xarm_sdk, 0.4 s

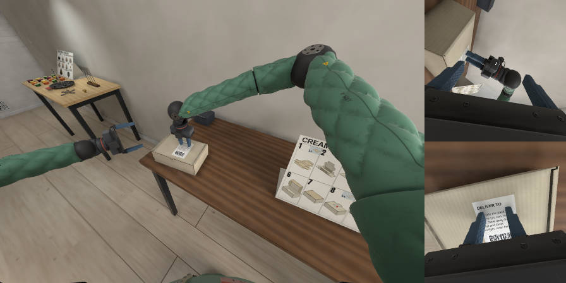R 717 152 100, 7 -3 -100, -36 -93 0, 38. L 678 374 187, 52 -86 -3, 20 9 97, 110. Base. Head 0 41. Camera 146 7 626, 75 0 -67, 0 -100 1
right.set_servo_cartesian([716.8, 152.5, 100.3, -179.9, -4.3, -21.1])
right.set_gripper_position(294)
left.set_servo_cartesian([678.4, 374.1, 187.4, 91.6, 12.8, 31.4])
left.set_gripper_position(850)
base.move(0.0, 0.0, 0.0)
head.move(0.0, 41.3)

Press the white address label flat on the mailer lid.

right.set_servo_cartesian([729.1, 149.0, 97.0, -180.1, -0.2, -22.4])
right.set_gripper_position(46)
left.set_servo_cartesian([678.5, 373.3, 187.7, 91.6, 12.8, 31.4])
